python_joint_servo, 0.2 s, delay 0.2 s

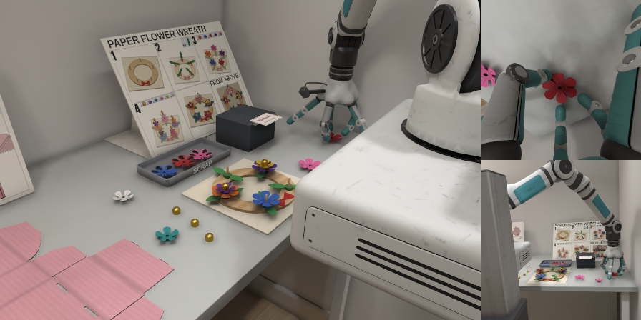R joints 53 52 87 0 41 36, 421 -477 23, 0 0 -100, 2 -100 0, 55, tips 0 -35 147, 113 -37 129, 21 29 147, -21 29 147, -113 -37 129. Torso joints 705. Base. Camera 16 496 442, 53 -72 -45, -80 -60 3
arm.servo_j([0.924, 0.916, 1.514, 0.002, 0.710, 0.625])
arm.gripper.move(0.055)
arm.move_thumb(0.000, -0.035, 0.147)
arm.move_index(0.113, -0.037, 0.129)
arm.move_middle(0.021, 0.029, 0.147)
arm.move_ring(-0.021, 0.029, 0.147)
arm.move_little(-0.113, -0.037, 0.129)
torso.move(0.705)
base.move(0.000, 0.000, 0.000)

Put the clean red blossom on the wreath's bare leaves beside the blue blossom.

arm.gripper.move(0.039)
arm.move_thumb(0.000, -0.026, 0.147)
arm.move_index(0.112, -0.037, 0.129)
arm.move_middle(0.016, 0.023, 0.147)
arm.move_ring(-0.015, 0.022, 0.147)
